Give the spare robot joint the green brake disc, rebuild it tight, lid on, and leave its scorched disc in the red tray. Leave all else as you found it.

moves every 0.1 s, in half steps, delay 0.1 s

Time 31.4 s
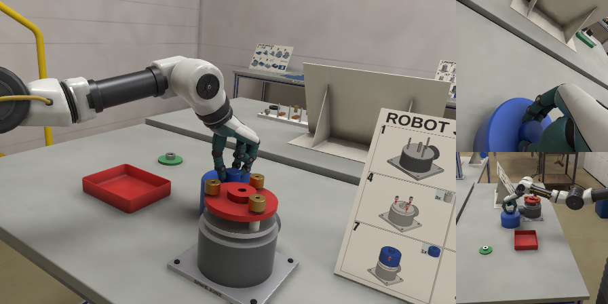C520 R506573428500600500579500561025t513525624i524562625m506568624r490544555l478542551e415530379

hold
R496496498t506532488i497483494m500483493
Rt502513497i499494498m500493498
Rt500499500i500501500m500501500
Rt499497500i499503500m500503500
Rt500496500i499505500m500505500
Rt501486499i501519499m500516500r500499502l500500502
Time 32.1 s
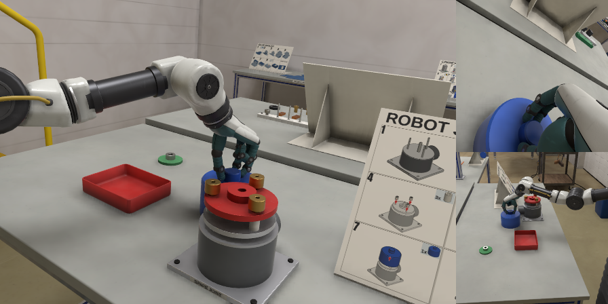C520 R506573428500600500579500561031t513522624i525564625m506571625r490544555l478542551e415530379

Rt502478499i500529499m500522500r500498506l501498505
Ri499528498m500514500r500498504l501497505
Rt501493500i498510499m500504500r500498506l501498505
Rt500502501i499498501r500500504l500500503
Rl500500502
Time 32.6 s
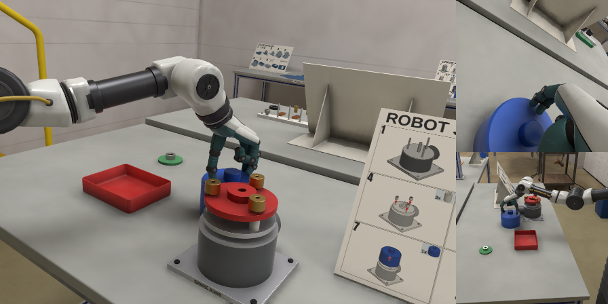C520 R506573428500600500579500561074t515502624i524593624m506589625r490541562l478539557e415531379

Ri500496501r500500502l500500502
hold
Rr500499501l501500501
Rr500499501
hold
Rr500500501
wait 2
R496472498
R496448496
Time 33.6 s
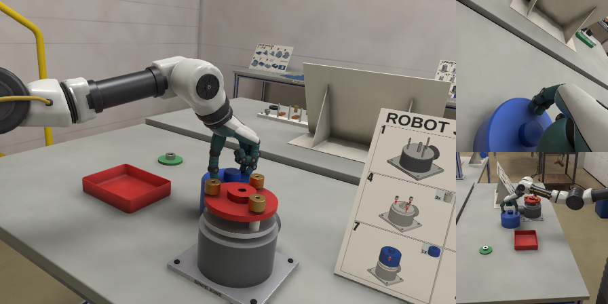C520 R506573428500600500579500561068t515505625i523588625m506589625r490540566l479539559e415531379

R496428484
R495424470
R498426456
R501430450
R501438450
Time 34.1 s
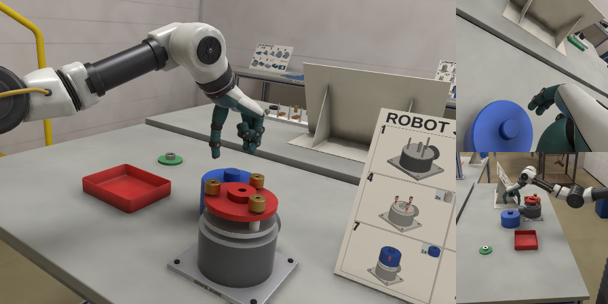C520 R507557422500600500579500561068t515505625i523588625m506588625r490540566l479539559e417530376

R501442452
R500452460
R501462468
R500478482
R499488492
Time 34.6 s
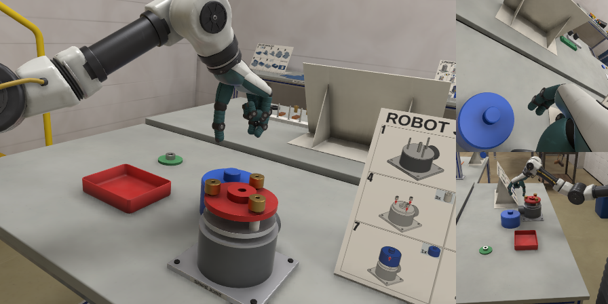C520 R508546411500600500579500561068t515505625i523588625m506588625r490540566l479539559e420527369

hold
R496496498
hold
Ri500501500m500499500
Rt500496501i498506501m499488498
Rt500490500i495512500m499469483
Rt500485499i493514499m500459461
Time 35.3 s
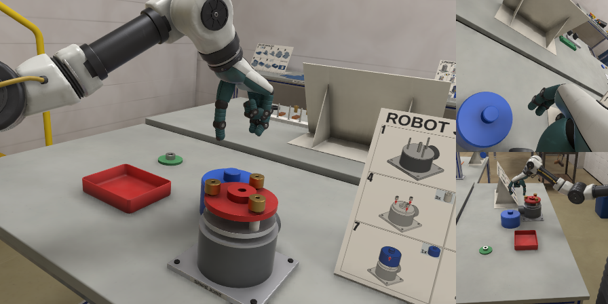C520 R508545411500600500579500561069t515504625i523590626m506585625r490540566l479539559e421527368

Rt500487498i494511498m501470455
Rm501487469
hold
Rm500499496
hold
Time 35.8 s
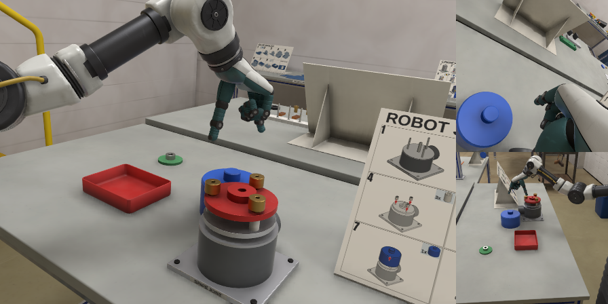C520 R508545411500600500579500561071t515488623i516604624m506544577r490540566l479539559e421527368

R497498492500508500500t500511501i499488501
R502500482500520500500m500500499
R507504471500530500500t500514501i500487501
R509504467500534500500t500512500i500490500
R507506467500534500500t500513500i500489500
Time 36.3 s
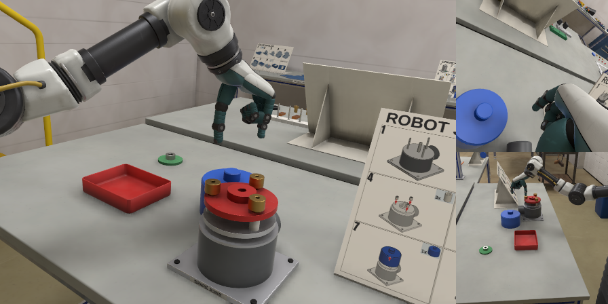C520 R509546407499600500587501549051t515501624i515590626m506544574r490540566l479539559e421528367

R507504469500534500500t500513500i500490500
R507504469500534500500t500501500i500499500
R507502469498534500500t501511499i501490499m500500499r500500499l500500499
R507502467498534498500t500502500i500495500m501500500r499500500l500499500
R509500467500534498500t500503500r500500501
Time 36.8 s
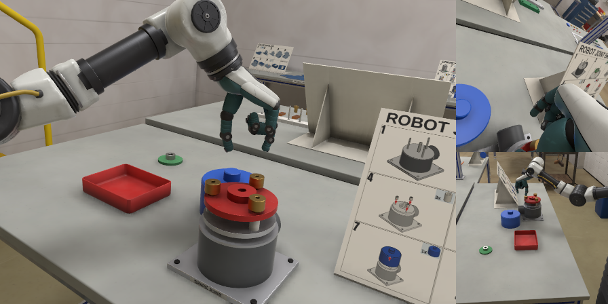C520 R512548399499600500598501521030t515516624i515577625m506544574r490540566l479539559e420531366

R508500465500534500500t500506499i500493499r500500501
R508498465500534500500t500501500i500501500
R506500465498534500500i500502500m499500500l500501500
R507502467498534500500
R506502475500526500500
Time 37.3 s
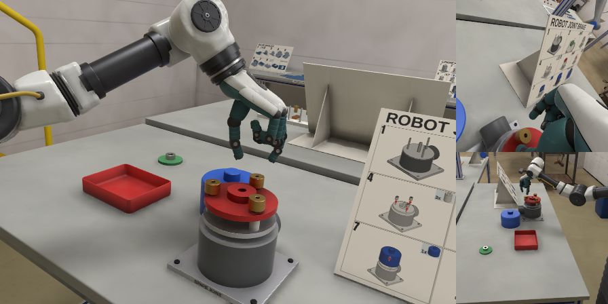C520 R516549391499600500600501492026t515518624i515575625m506544574r490540566l479539559e420530366

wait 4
R496496498
hold
hold
hold
R496506500t500501500i500499500
R496518500t501511498i501489498m500500499r500500498l500500499
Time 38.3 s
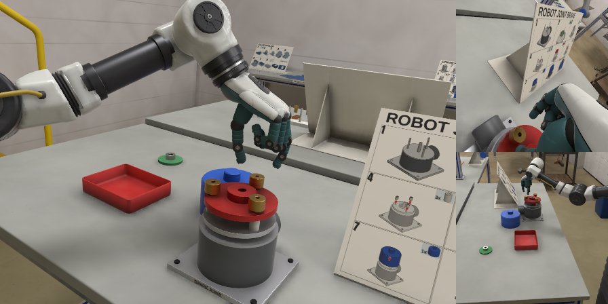C520 R517550388499600500599501483027t515518624i515576625m506543574r490540567l479539560e420529366

R496526500t500501500i500498500m501500500r500500499l500499500
R494526501t501515497i502485497m500500499r500500498l500500499
R494524501500502498500t499496501i499504501m500500501r500500501l500500501
R494520501
R494512501
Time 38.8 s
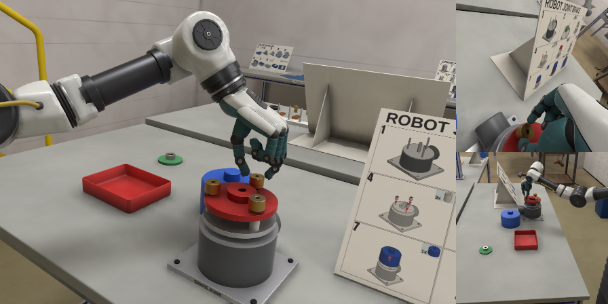C520 R516556388500600500599500483011t516528623i517565624m506543574r490540565l478539559e419533365

hold
hold
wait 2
Rt500506500i500494500
hold
Rt500506500i500494500
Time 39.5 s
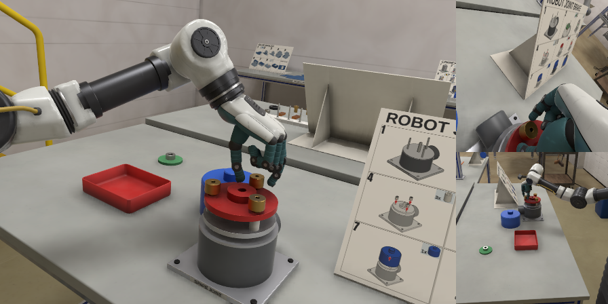C520 R516558389500600500598500482020t515523624i515571626m506543574r490540566l478539560e419534365

Rt500505500i500494500
Rt500504500i500494500
Rt500504500i500494500
Rt500504500i500493500
Rt500505500i501492499
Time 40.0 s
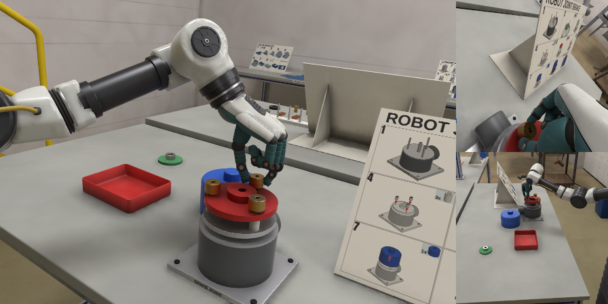C520 R516558388500600500598500482010t515529625i515564626m506544575r490540566l478539560e419534365

Rt500506500i501491499
R494502501t500507500i501490499
R494506501t500508499i501496499
R496506500t500509499
R498506500i501496498
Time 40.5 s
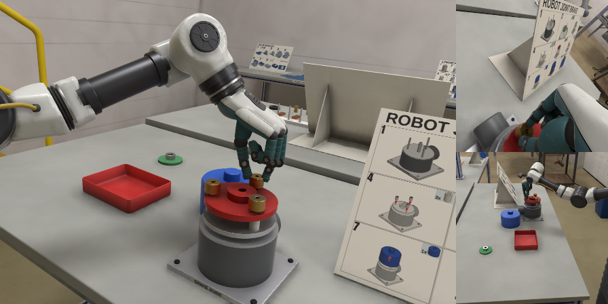C520 R516556388501600500598499482006t515532626i515561627m506544575r490540566l478539560e419533365

R498506500t500509498i502486497m500499499r500500499l501500499
R498510500t501508497i502486497m500500497r500500497l501500497
R498506500t501508497i502486496m500500497
R494504501t501510496i502487495m500500497r500500497
R494504501t501509497i502489496m500500497r500500497l501501498
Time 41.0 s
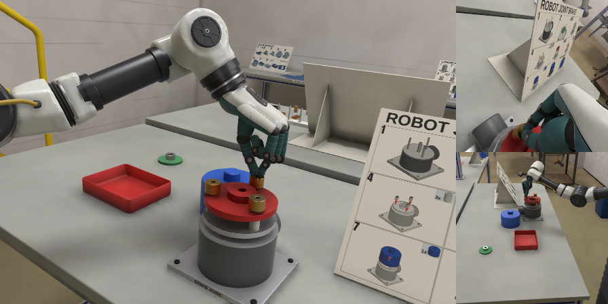C520 R517554388501600501598500482000t515541623i518549625m506544572r490540564l479539557e420532365

R494502499498500502500t502509497i501490496m500500497r500500497l501501498
R496498498t503509497i501490496m500500497r500500497l501500498
Rt504509497m500500497r500500497l500500498
Rm500500497l500500498
Rm500500497r500501498l500500498
